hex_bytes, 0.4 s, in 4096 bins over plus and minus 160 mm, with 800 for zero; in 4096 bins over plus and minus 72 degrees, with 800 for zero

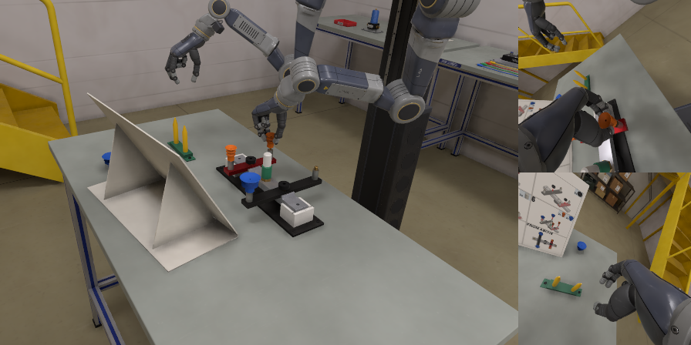R -213 413 1292, 0 100 0, -94 0 -33, 37, tips 15 21 124, 23 72 125, 6 73 125, -10 41 66, -21 39 59. L 56 506 1084, 1 100 -1, 70 -2 -71, 19, tips 15 -27 124, 23 -62 125, 6 -61 125, -11 -43 56, -22 -42 51. Base. Camera 635, 2 50 87, 100 -5 0

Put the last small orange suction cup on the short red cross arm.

8008008008008008009E58008008008008008008008008008008008008008008007E57FD822800800800F59800800800800800800800800800800800800800800800800800800
